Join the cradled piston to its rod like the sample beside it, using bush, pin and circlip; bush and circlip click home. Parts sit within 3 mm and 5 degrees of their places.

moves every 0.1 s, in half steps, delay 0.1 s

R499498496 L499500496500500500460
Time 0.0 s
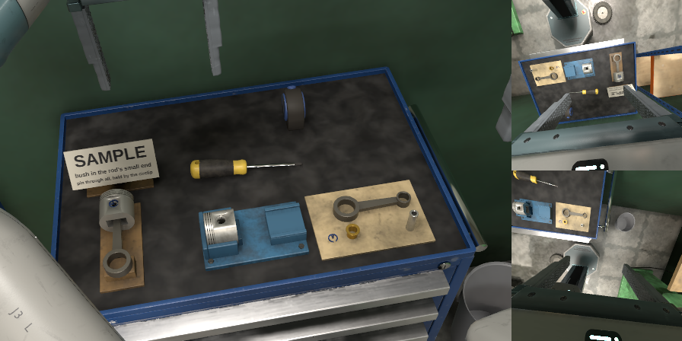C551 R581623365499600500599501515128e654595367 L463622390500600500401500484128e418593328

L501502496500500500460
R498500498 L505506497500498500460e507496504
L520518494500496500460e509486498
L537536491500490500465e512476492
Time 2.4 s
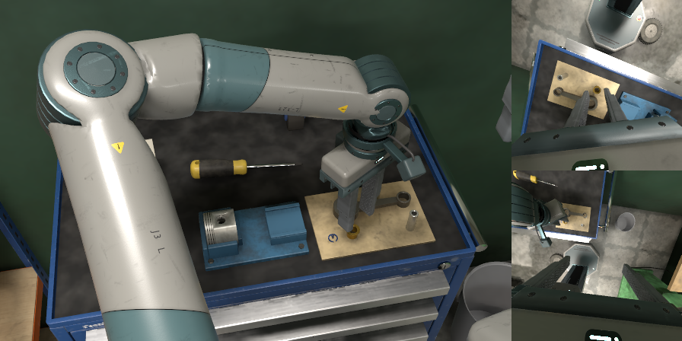C551 R581623365499600500599501516128e654595367 L530691382500600500423500437036e452598355

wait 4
L496498497
L495498495
hold
L497498495
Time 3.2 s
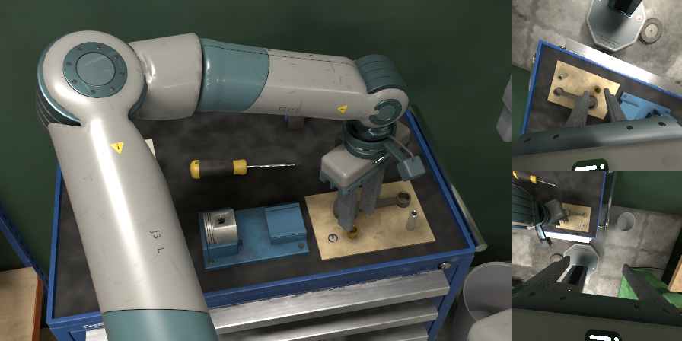C551 R581623365499600500599501516128e654595367 L530691382500600500423500437036e452598355

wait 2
L498508498
L496518499
L496534499
L496544501502500500500
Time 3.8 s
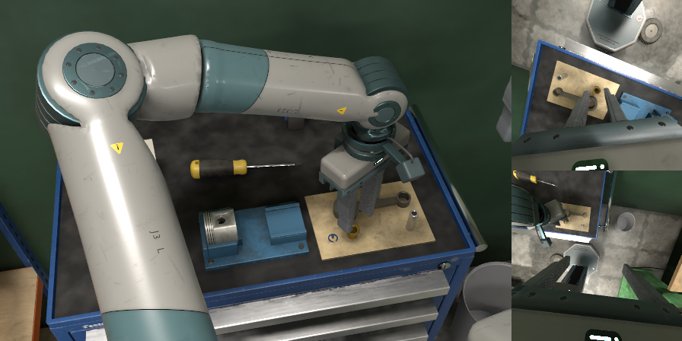C551 R581623365499600500599501516128e654595367 L530692382500600500423500437036e452599356

L496542499
L498534498
hold
hold
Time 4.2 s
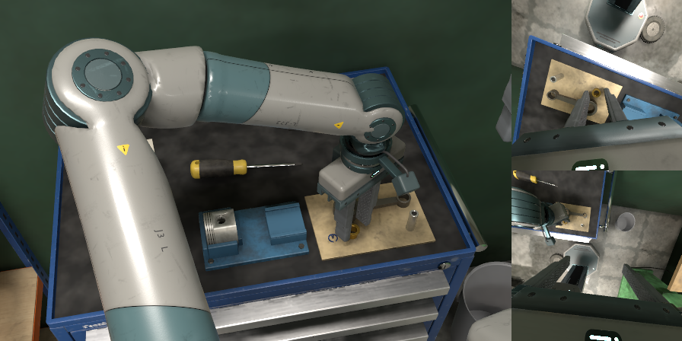C551 R581623365499600500599501516128e654595367 L529699382500600500423500437036e452602358

L498502498
hold
hold
hold
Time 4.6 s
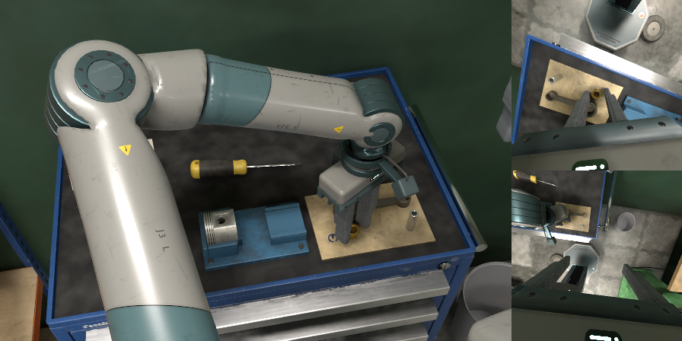C551 R581623365499600500599501516128e654595367 L529700382500600500423500437036e452603358

L498498498500500500464
hold
hold
hold
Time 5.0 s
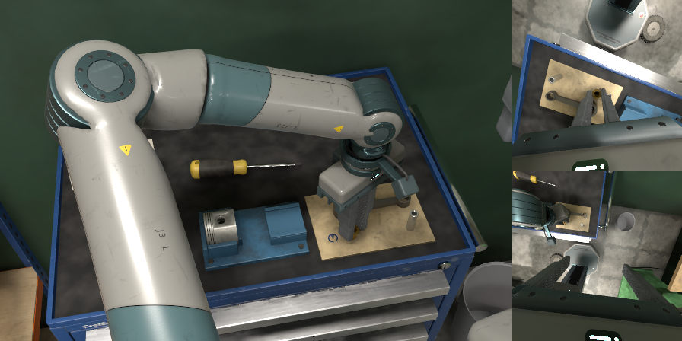C551 R581623365499600500599501516128e654595367 L529700382500600500423500437021e452603358

L498496498
L498490498
L502472500502494500500e511484496
L509448506504484503500e524466493
L530442523510460510500e568448496
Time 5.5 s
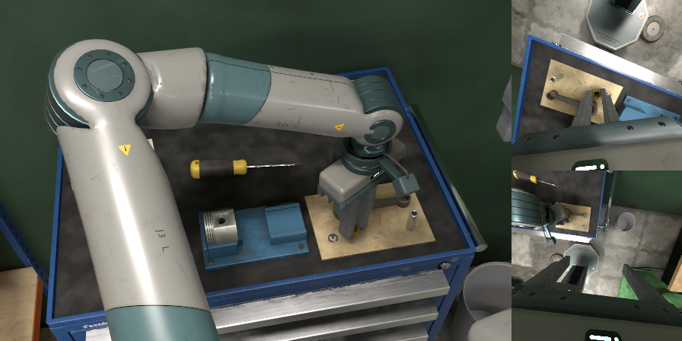C551 R580623365499600500599501516128e654595367 L530697382500600501424500435021e453599357

L559460541516424522500e635444510
L580482558520396533500e696458519
L591496564518380539500e730484522
L586502557515386538500e723518518
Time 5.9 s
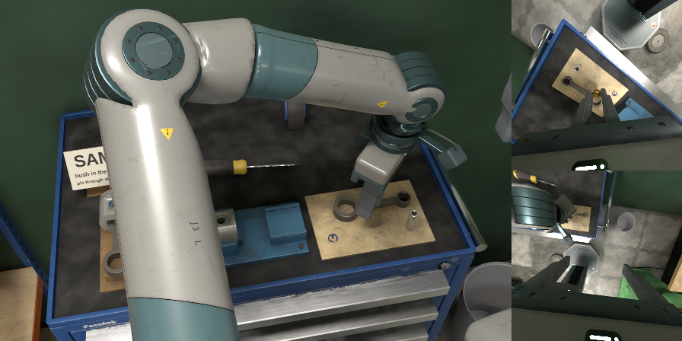C551 R581623365500600500599500516128e654595367 L539691390484599505460498409021e481591359

L572504546509402533500e688546517
L549508529505430524500e628564521
L525512516503460513500e567558520
L507510504e525544518
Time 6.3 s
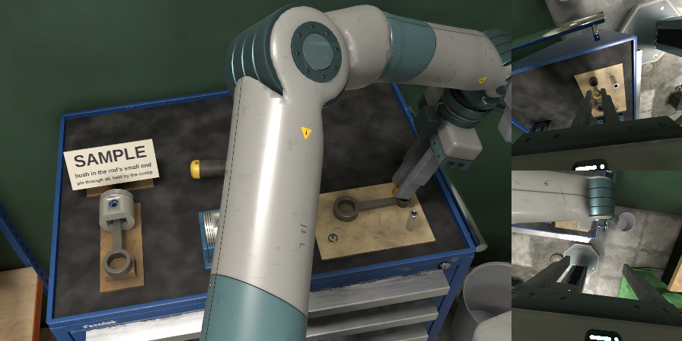C551 R581623365499600500599501516128e654595367 L552692397466594495513500401021e505598361

hold
L499502496500500500500
L499500496
hold
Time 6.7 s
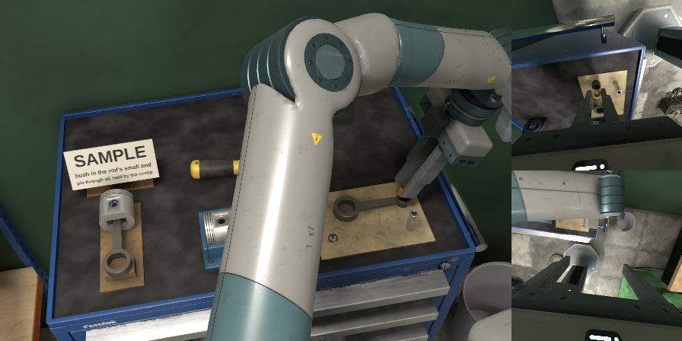C551 R580623365499600500599501516128e654595367 L552693398465593494517501401021e505600362

hold
hold
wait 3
L498502498
L500506498
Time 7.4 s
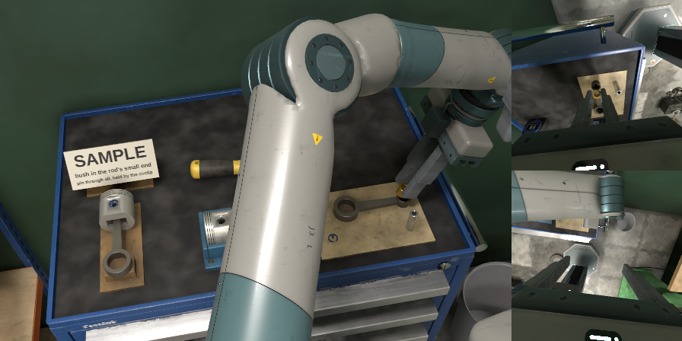C551 R581623365499600500599501516128e654595367 L552693398465593494517500401021e505600362

L502510498
L504512499
L504510499
L504506499
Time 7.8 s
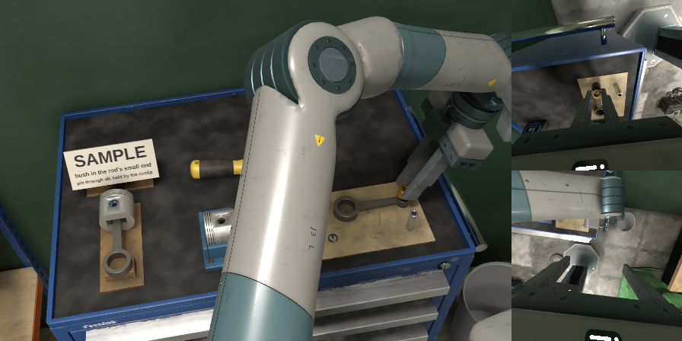C551 R581623365499600500599501516128e654595367 L553695398465593494517500401021e506602363

L504504499
L505502497500500498500
L503502496502500490500
L497508495502500480500
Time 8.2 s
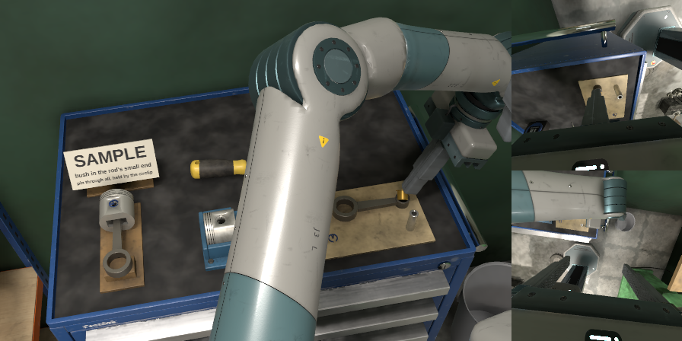C551 R581623365499600500599501516128e654595367 L555695398466594495517501401000e506602363

L493508496504500472500
L490508498505500468500
L488510498505500468500
L490512498504500470500
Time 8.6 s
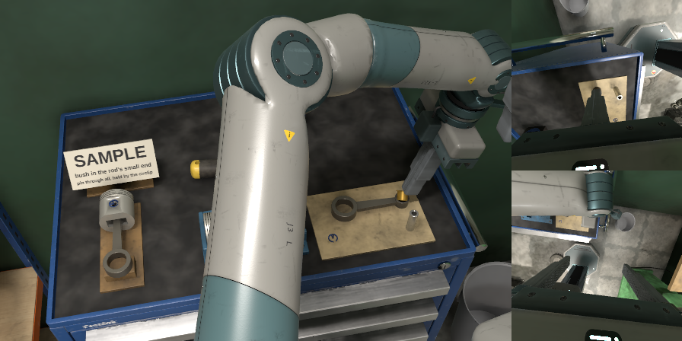C551 R581623365499600500599501516128e654595367 L554695398482598497517500401000e494600363

L491512496502500480500
hold
hold
hold
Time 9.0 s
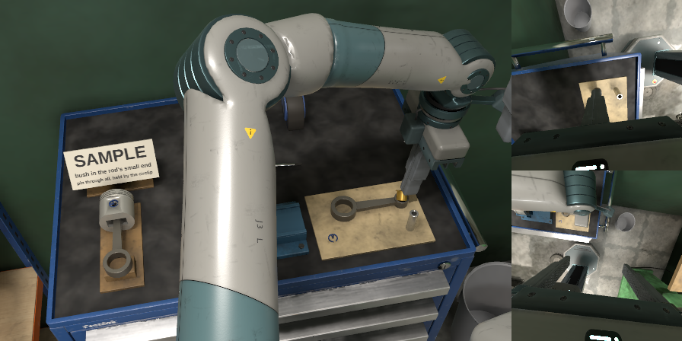C551 R581623365499600500599501516128e654595367 L554695398491600499517500401000e487600363

L493512496500500500500
hold
hold
L493510496
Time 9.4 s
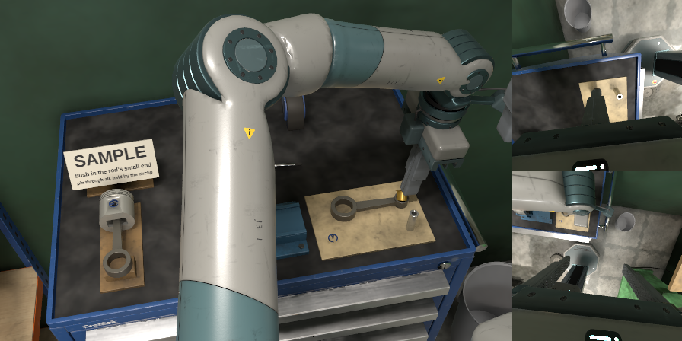C551 R581623365499600500599501516128e654595367 L554695398491600499517500401000e486600363

L492506498499500504500
L488500498496500520500
L486494497495500536500
L489490496493500543500
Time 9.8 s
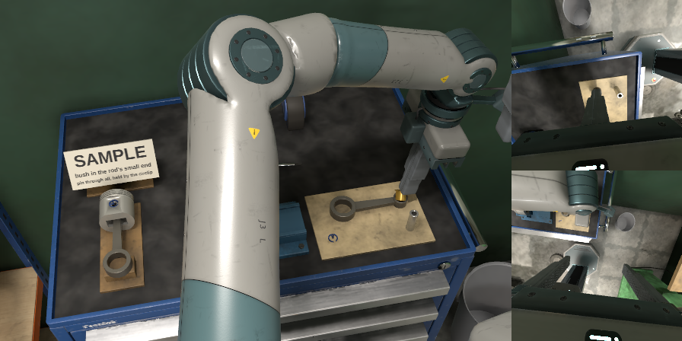C551 R580623365500600500599500516128e654595367 L553695398483598497517500401000e492600363

L495488495494500540500
L497490493496500528500
hold
hold
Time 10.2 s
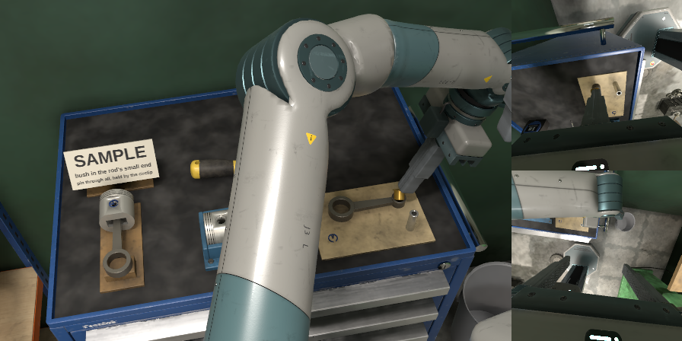C551 R581623365499600500599501516128e654595367 L552694398465593494517500401000e505601363

hold
hold
hold
hold
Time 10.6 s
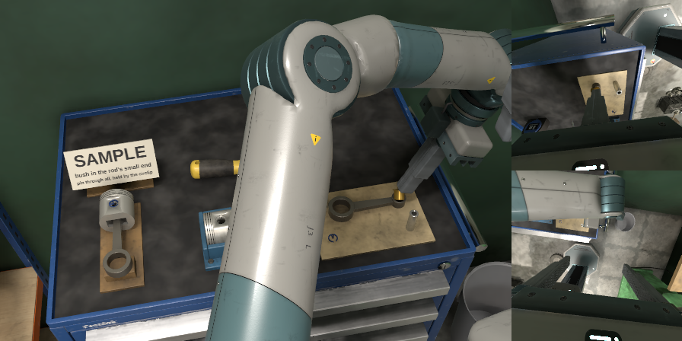C551 R580623365499600500599501516128e654595367 L552694398464593494517500401000e505601362

hold
hold
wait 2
L496492499500500500536
L494486501500496500500e508500500
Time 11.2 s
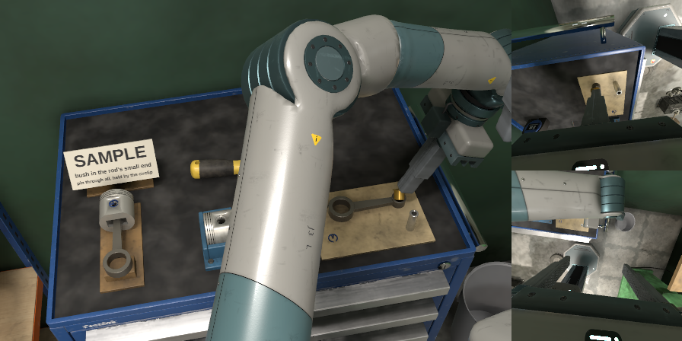C551 R581623365499600500599501516128e654595367 L552693398464593494517500401012e505601362

L489478504499470504500
L486478507496438507500
L486486507494404511500
L488494510491382512500
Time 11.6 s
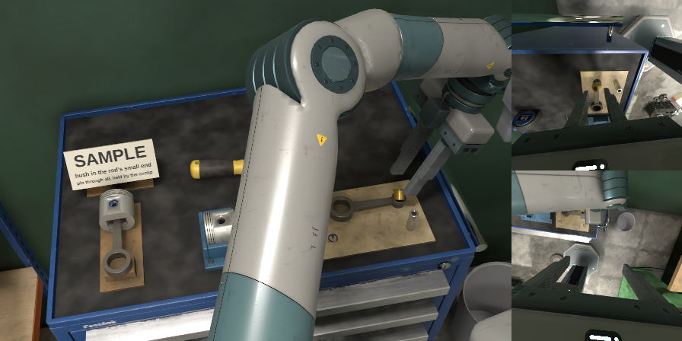C551 R581623365499600500599501516128e654595367 L551690399465592482545500411036e507603363

L492500507487370512500e507590532
L494502509485366511500e489592532
L496504507484374509500
L498506510485390505500
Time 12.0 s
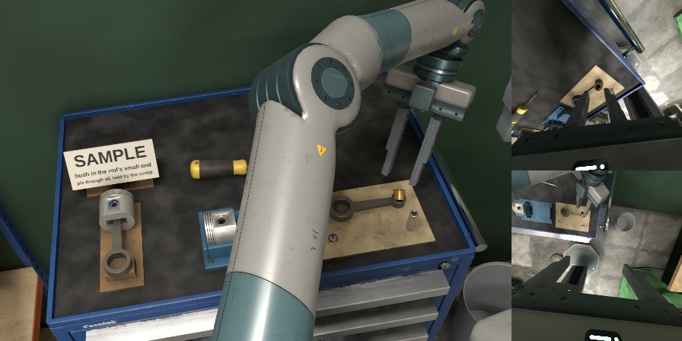C551 R581623365499600500599501516128e654595367 L550690402485587454594499467036e505615368

L499508506489424502500
R499498496 L500508502494456501500
L498508498
L499504496
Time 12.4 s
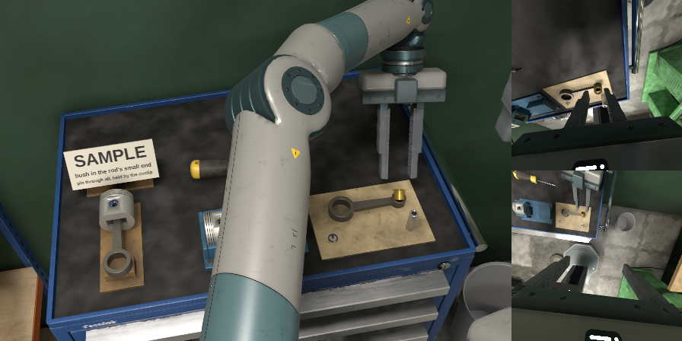C551 R580623365499600500599501516128e654595367 L550692403501585447600500501036e499619370

hold
hold
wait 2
L500504492502506500500
L501512486502512500500
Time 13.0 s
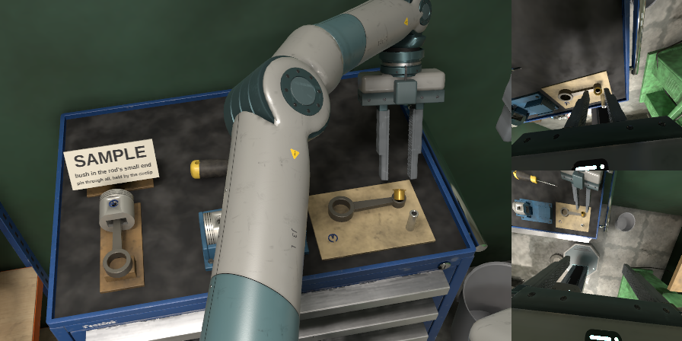C551 R581623365499600500599501516128e654595367 L550692403501585447600500502036e499619370

L502520480500516500500
L501526476500516500500
L500526480
L497520483
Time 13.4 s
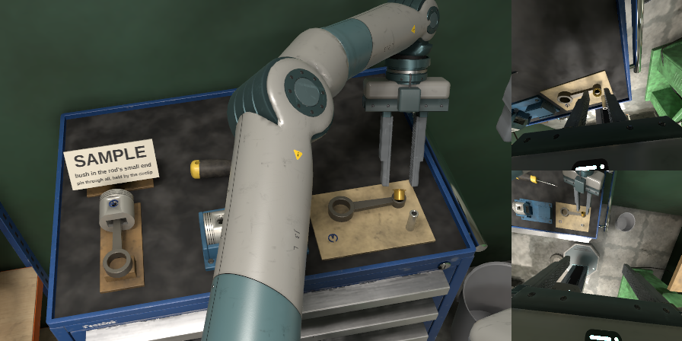C551 R581623365499600500599501516128e654595367 L551696400496585447600500493036e500620370

L496512489
hold
hold
hold
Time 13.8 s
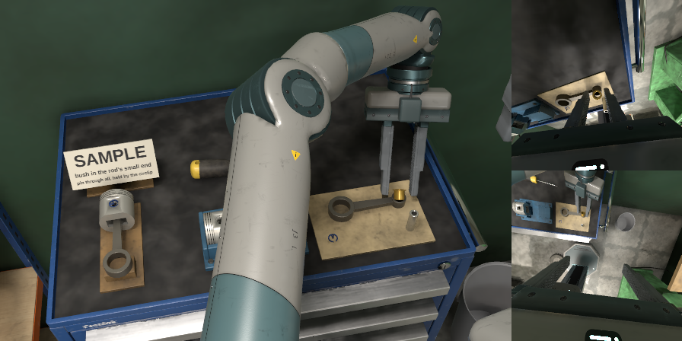C551 R581623365499600500599501516128e654595367 L551698399496585447600500492036e499620370

L499498496500500500464
hold
hold
hold
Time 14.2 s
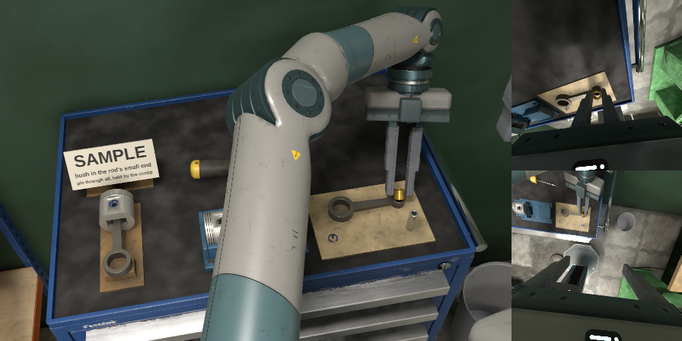C551 R581623365499600500599501516128e654595367 L551698399496585447600500492021e499620370

hold
L499498496504500499500
L499496496511500498500
L498494498521500498500
L498494498531500498500
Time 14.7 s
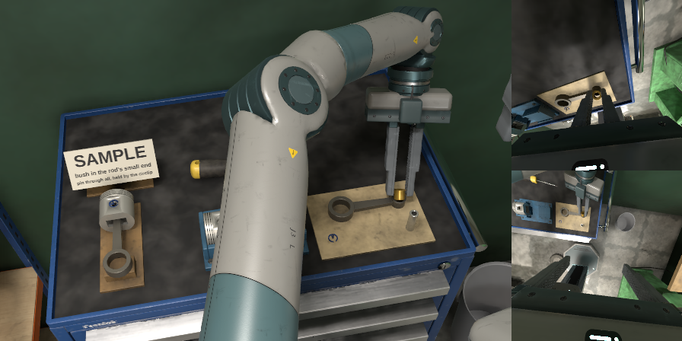C551 R581623365499600500599501516128e654595367 L551698399496587451600500492021e497617369

L498494498540500496500
L499494496546500495500e463418472
L497494495548500496500
L497494495546500495500
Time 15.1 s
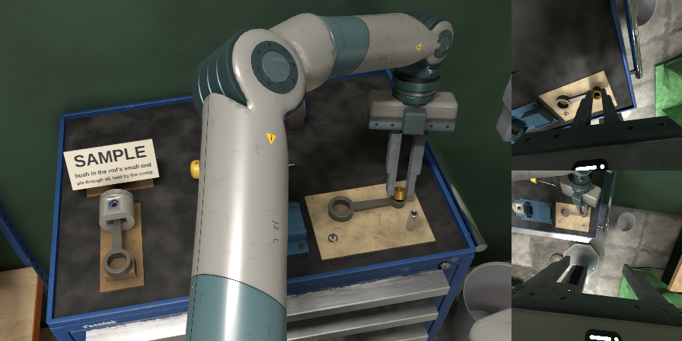C551 R581623365499600500599501516128e654595367 L551697399497597475600501492021e490602364

L499496496540500494500
L499496496534500495500
L499498496521500496500
hold
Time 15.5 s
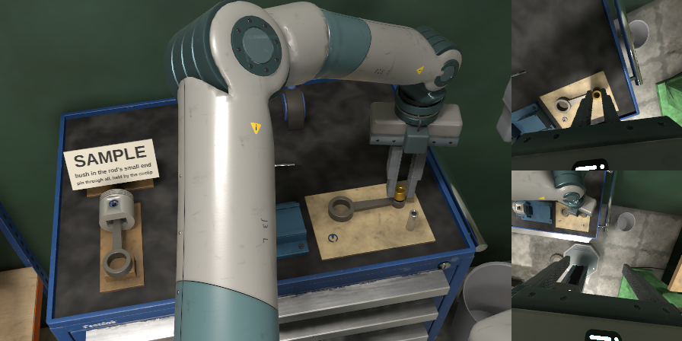C551 R581623365499600500599501516128e654595367 L551697399500600495600500492021e486591359

hold
hold
hold
hold
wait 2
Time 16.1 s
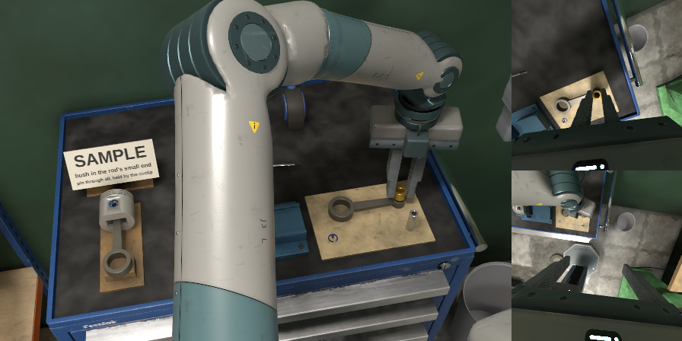C551 R581623365499600500599501516128e654595367 L551697399500600496600500492021e486591358

hold
L498500498506500499500
L498500498512500501500
L499500496516500499500
L499500496518500500500
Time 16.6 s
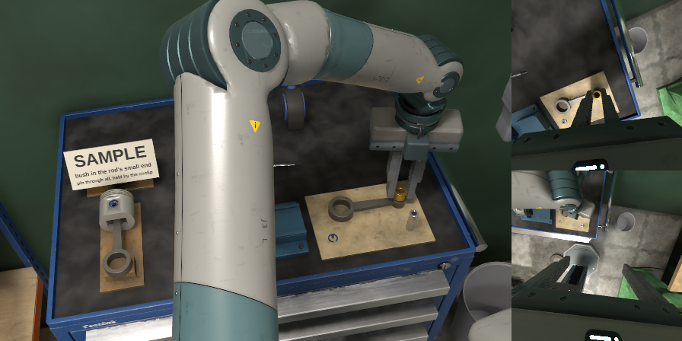C551 R580623365499600500599501516128e654595367 L551697399500600502600500492021e487588357

L497502495515500499500
L497504495511500498500
L497506495506500499500
L497508495504500499500
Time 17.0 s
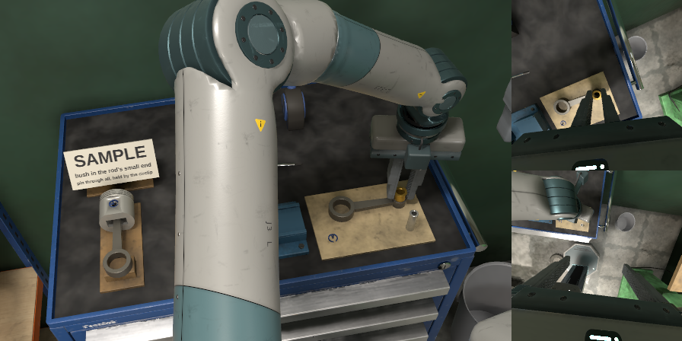C551 R581623365499600500599501516128e654595367 L551697398501600509600500492021e487584354

hold
hold
hold
L501504496
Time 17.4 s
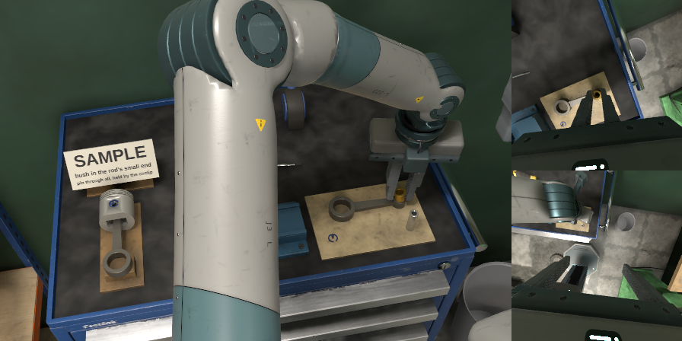C551 R580623365499600500599501516128e654595367 L550698398501599511600500492020e487584354

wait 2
L498500498
L497498497
hold
L494498499
hold
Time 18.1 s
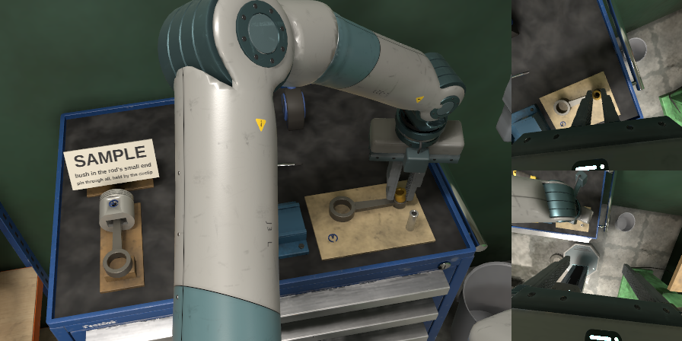C551 R581623365499600500599501516128e654595367 L550698398501599510600500492020e487584354

L494498501
hold
hold
hold
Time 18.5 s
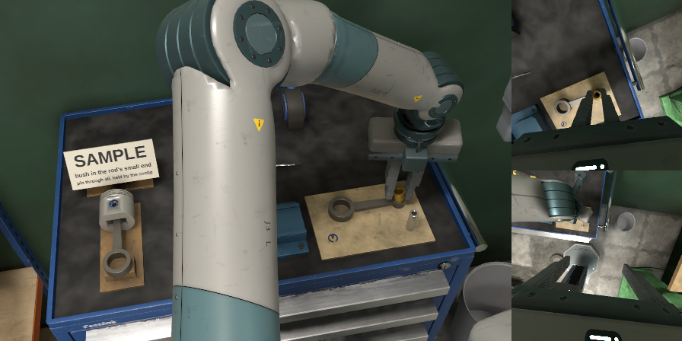C551 R581623365499600500599501516128e654595367 L550698399501599510600500492020e487584354

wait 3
L499498496505500507500
L499498496509500514500
L499500496512500519500
L499500496514500519500
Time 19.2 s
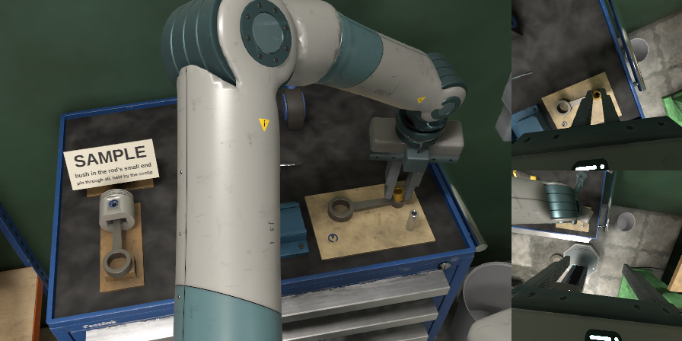C551 R580623365500600500599501516128e654595367 L550698399496599513600505492020e493582352

L498500498512500519500e549502498
L498502498511500517500
Le518518512
L498502498
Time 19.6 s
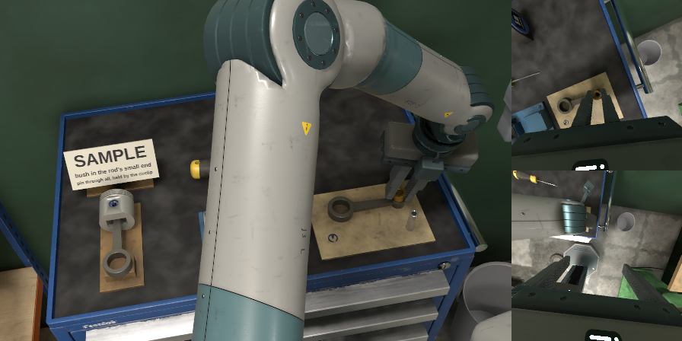C551 R581623365499600500599501516128e654595367 L550698399486597520598516493020e500581351

Le492522517
hold
L498502498
hold
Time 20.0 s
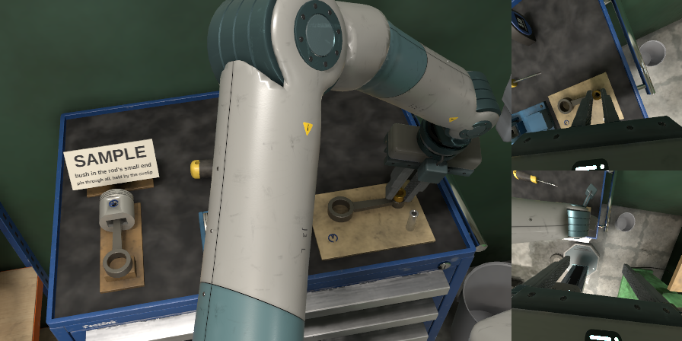C551 R580623365499600500599501516128e654595367 L550698399485597521598517493020e499582352

hold
L498502498500500500515
L498502498500500500508
hold
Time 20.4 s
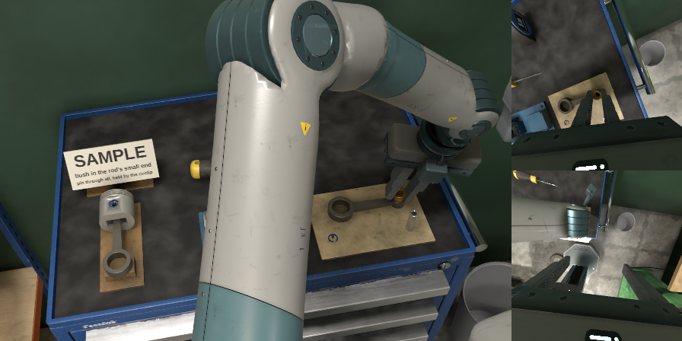C551 R581623365499600500599501516128e654595367 L550698399485597520598517493035e499582352

hold
L499496496497508495500
L501492496490520490500
L501488496481544484500
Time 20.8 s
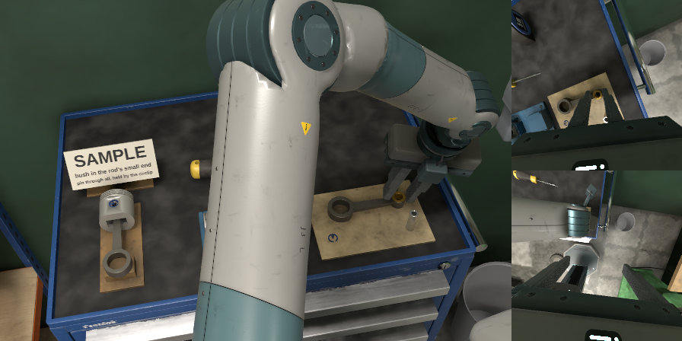C551 R581623365499600500599501516128e654595367 L550698398486597520598516490028e496583353

L501484496473572482500
L499484496472596486500
L499488496477612493500
L499494496485620501500e458572536
